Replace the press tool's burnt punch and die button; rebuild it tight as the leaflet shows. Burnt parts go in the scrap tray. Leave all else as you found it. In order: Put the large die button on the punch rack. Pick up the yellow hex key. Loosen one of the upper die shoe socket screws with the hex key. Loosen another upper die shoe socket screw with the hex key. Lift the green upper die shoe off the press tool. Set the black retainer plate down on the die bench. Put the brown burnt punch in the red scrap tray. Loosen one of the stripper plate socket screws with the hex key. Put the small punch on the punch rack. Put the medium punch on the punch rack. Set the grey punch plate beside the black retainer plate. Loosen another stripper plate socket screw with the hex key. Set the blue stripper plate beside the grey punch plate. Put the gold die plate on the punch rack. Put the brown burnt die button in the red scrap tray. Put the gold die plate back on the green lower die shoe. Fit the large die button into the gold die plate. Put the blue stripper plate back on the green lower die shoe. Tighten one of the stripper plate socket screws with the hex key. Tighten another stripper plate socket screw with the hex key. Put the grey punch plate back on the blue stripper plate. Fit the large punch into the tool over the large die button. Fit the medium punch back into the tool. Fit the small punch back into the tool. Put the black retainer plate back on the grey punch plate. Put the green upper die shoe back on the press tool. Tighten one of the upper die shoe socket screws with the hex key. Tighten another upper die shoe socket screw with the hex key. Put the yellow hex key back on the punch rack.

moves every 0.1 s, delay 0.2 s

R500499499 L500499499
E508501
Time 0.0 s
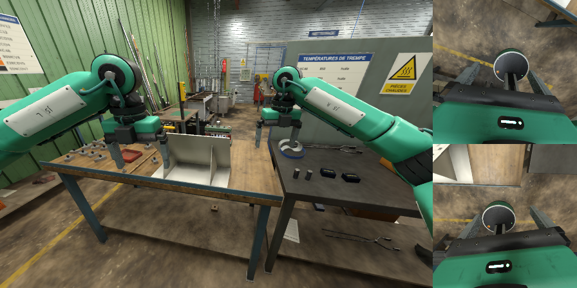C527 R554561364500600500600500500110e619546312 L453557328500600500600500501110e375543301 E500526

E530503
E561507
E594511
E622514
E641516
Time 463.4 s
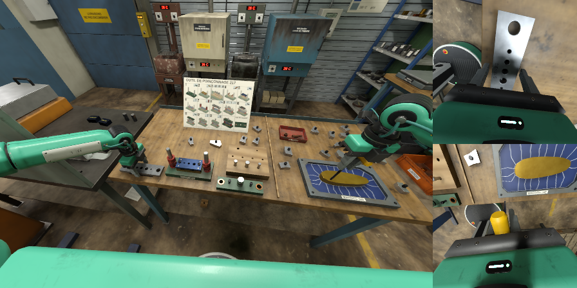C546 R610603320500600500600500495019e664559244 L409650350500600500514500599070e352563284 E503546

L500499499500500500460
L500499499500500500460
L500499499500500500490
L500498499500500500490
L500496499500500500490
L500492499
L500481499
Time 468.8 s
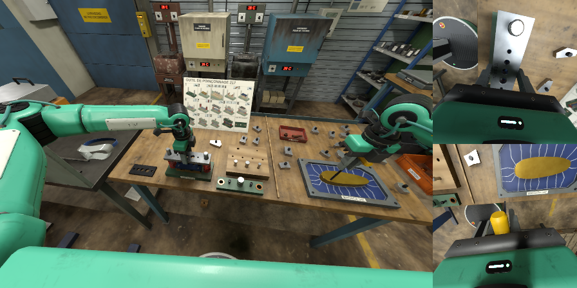C546 R610603319500600500600500495019e664559244 L468629351500600500514500599056e384556318 E503546

hold
hold
L501500498500500499514
L501500498500500499512
hold
hold
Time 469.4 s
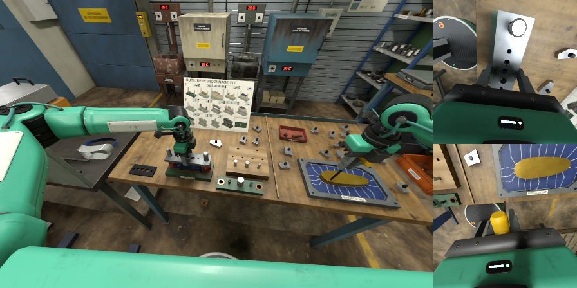C546 R610603319500600500600500495019e664559244 L468630351500600500514500599057e384558318 E503546

hold
hold
L499499499
hold
hold
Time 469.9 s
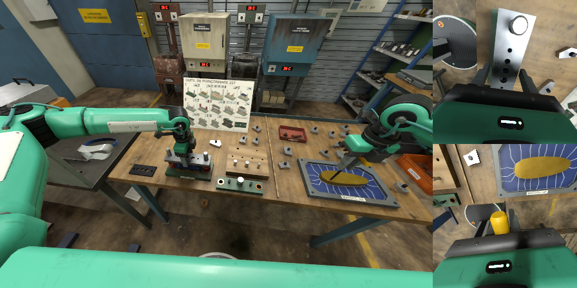C546 R610603320499600500600501495019e664559244 L469630351501600500514500599068e384558318 E503546

L499493499
L501486499500500500495
L512473499e510483506
L526463498500501500492e520481512
L539464498e533484518
L547474498500500501491e542486521
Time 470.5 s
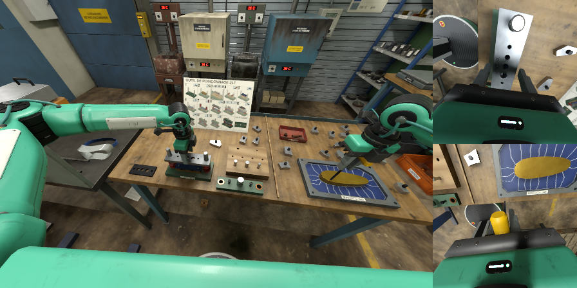C546 R610603320500600500600500495019e664559244 L471624351501600500514500599063e385554319 E503546

L552487498
L555497497500500500491
L554508497
L552515497500500499497
L551520497
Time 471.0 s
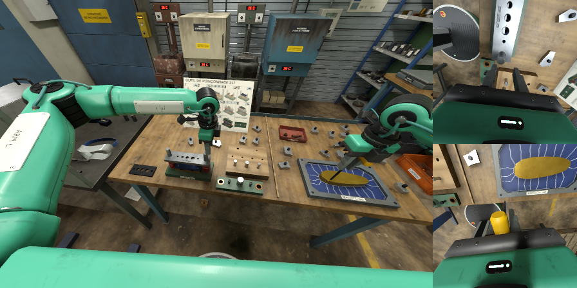C546 R610603320500600500600500495019e663559244 L496614351499600499515501599037e407549329 E503546

L551520497
L552520497
L550520497
L538523498
L524524498
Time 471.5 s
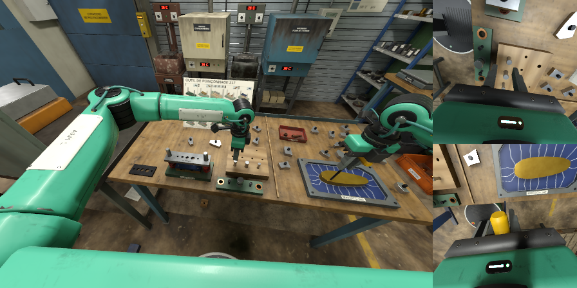C546 R610603319500600500600500495019e663559244 L524623350500600499515501599034e434555335 E503546

L510516499
hold
hold
hold
hold
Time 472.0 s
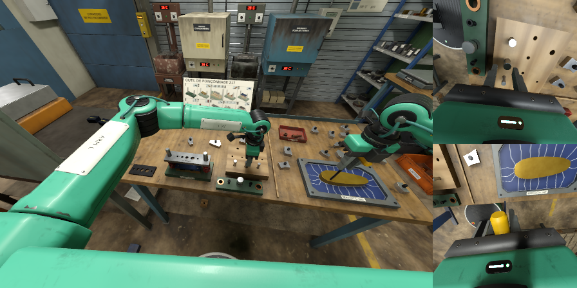C546 R610603319499600500600501495019e663559244 L536633350500600499515501599034e446561335 E503546

hold
L499500499
hold
L499499499
hold
